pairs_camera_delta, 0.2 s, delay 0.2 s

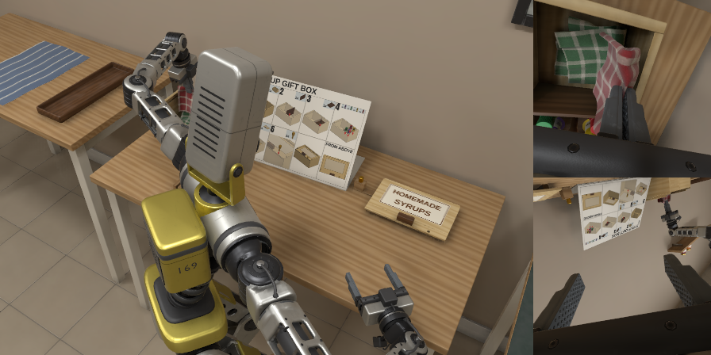R 247 234 1215, -25 -62 74, -97 17 -18, 90. L -280 -323 1830, 10 61 79, 50 -72 49, 3. Base. Camera 1150, 0 -74 -67

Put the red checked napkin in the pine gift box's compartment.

L: position x=+3 y=+0 z=+7 rotation rx=+0.1 ry=+0.2 rz=-0.2 grip=+1 | base forward=+0 left=+0 turn_left=+0.0
